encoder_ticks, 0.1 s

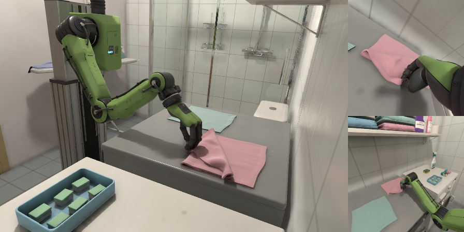R joints 30 7 97 -87 10, 625 -220 869, 6 -1 -100, 98 -19 7, 0, tips 16 46 121, 25 59 125, 4 58 124, -12 54 122. Torso joints 646. Camera 870 -866 1220, -40 85 -35, 89 45 5
2386,2131,3153,1062,2158,0,16,46,121,25,59,125,4,58,124,-12,54,122,646

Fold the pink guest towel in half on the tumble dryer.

2445,2118,3132,1026,2136,0,20,74,104,19,36,115,5,49,120,-12,54,122,646
